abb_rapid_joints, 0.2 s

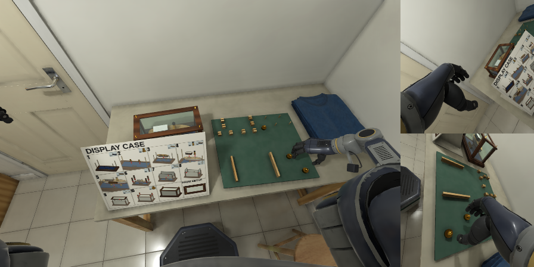R joints 88 61 -98 49 110 -69 -103, 360 -510 876, -2 -2 -100, 58 81 -3, 66, tips 15 6 124, 21 87 126, 4 88 125, -13 88 122, -27 88 109. L joints 95 67 -45 102 99 -94 -28, 377 411 1260, 18 -11 -98, -85 49 -21, 66, tips 15 -6 125, 21 -87 125, 4 -87 125, -12 -88 122, -27 -89 109. Torso joints 730. Base. Head -9 56. Camera 102 -11 1579, 55 -8 -83, -15 -99 0
T_ROB_R: MoveAbsJ [88.3,60.6,-98.4,49.2,109.6,-68.8,-102.6], vmax, fine, tool0;
T_ROB_R: g_MoveTo 66.0;
T_ROB_R: Set_thumb [14.8,6.4,124.2];
T_ROB_R: Set_index [21.0,87.3,125.8];
T_ROB_R: Set_middle [4.1,87.5,125.2];
T_ROB_R: Set_ring [-12.6,87.8,121.8];
T_ROB_R: Set_little [-27.1,88.4,109.4];
T_ROB_L: MoveAbsJ [94.5,66.9,-45.3,101.5,98.9,-94.0,-27.8], vmax, fine, tool0;
T_ROB_L: g_MoveTo 65.9;
T_ROB_L: Set_thumb [15.2,-6.4,124.8];
T_ROB_L: Set_index [21.5,-87.2,125.4];
T_ROB_L: Set_middle [4.1,-87.4,125.4];
T_ROB_L: Set_ring [-12.4,-87.7,121.6];
T_ROB_L: Set_little [-27.1,-88.7,109.3];
Set_torso [730.3];
Set_base [0.0,0.0,0.0];
Set_head [-8.5,56.5];

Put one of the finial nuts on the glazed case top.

T_ROB_R: MoveAbsJ [86.3,59.7,-96.5,40.4,110.9,-75.2,-114.7], vmax, fine, tool0;
T_ROB_R: Set_thumb [14.9,6.7,124.2];
T_ROB_R: Set_middle [4.0,86.9,125.1];
T_ROB_R: Set_ring [-12.6,88.0,122.0];
T_ROB_R: Set_little [-27.1,90.2,108.9];
T_ROB_L: Set_index [21.5,-87.0,125.4];
T_ROB_L: Set_middle [4.1,-87.7,125.3];
T_ROB_L: Set_ring [-12.1,-88.1,121.6];
T_ROB_L: Set_little [-27.5,-89.7,109.0];
Set_base [0.1,0.2,0.0];
